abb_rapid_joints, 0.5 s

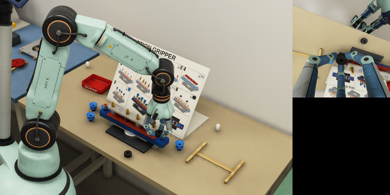R joints 35 1 114 8 58 -133, 312 -207 989, 0 2 -100, -7 100 2, 23, tips 0 -19 146, 17 10 146, -17 9 146. Torso joints 191. Base. Camera -428 -1112 1966, 49 65 -58, 81 -59 2
MoveAbsJ [34.6,0.7,113.7,8.1,57.9,-132.6], vmax, fine, tool0;
g_MoveTo 23.0;
Set_thumb [0.0,-19.3,145.6];
Set_index [17.1,9.6,146.0];
Set_middle [-17.2,9.3,145.6];
Set_torso [191.4];
Set_base [0.0,0.0,0.0];

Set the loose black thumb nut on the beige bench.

MoveAbsJ [38.8,12.7,117.8,10.5,42.2,-122.8], vmax, fine, tool0;
g_MoveTo 8.5;
Set_thumb [0.0,-8.5,141.0];
Set_index [1.8,1.1,137.8];
Set_middle [-2.3,1.4,138.2];
Set_base [0.1,0.0,0.0];
